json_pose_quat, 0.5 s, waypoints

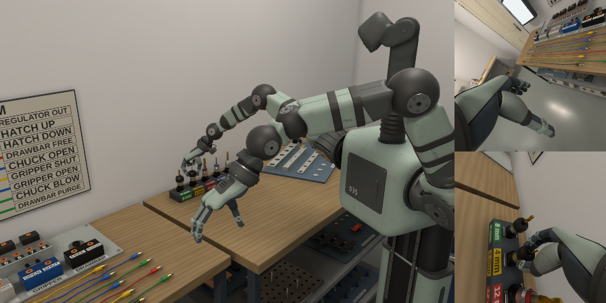R 408 -688 947, 1 1 -100, 92 -40 0, 26, tips 12 20 104, 20 59 105, 5 59 105, -8 34 51. L 570 72 1155, 0 0 -100, -100 0 0, 81, tips 13 10 103, 18 -89 104, 3 -89 105, -11 -90 102. Base. Camera 800 722 1579, -34 -87 -35, -93 37 -3
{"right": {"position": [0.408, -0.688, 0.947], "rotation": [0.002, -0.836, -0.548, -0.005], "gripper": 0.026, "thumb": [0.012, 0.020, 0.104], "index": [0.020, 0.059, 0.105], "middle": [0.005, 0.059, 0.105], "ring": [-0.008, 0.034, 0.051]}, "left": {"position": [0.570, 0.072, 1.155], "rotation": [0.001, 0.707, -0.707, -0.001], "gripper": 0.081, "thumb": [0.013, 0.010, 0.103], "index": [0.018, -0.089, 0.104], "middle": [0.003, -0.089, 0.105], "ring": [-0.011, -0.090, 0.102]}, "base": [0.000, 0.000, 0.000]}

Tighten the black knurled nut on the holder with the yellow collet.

{"right": {"position": [0.408, -0.691, 0.948], "rotation": [0.002, -0.998, -0.061, 0.004], "gripper": 0.012, "thumb": [0.013, 0.029, 0.103], "index": [0.019, 0.054, 0.104], "middle": [0.005, 0.054, 0.104], "ring": [-0.008, 0.035, 0.048]}, "left": {"position": [0.571, 0.072, 1.155], "rotation": [0.000, 0.707, -0.707, -0.001]}}
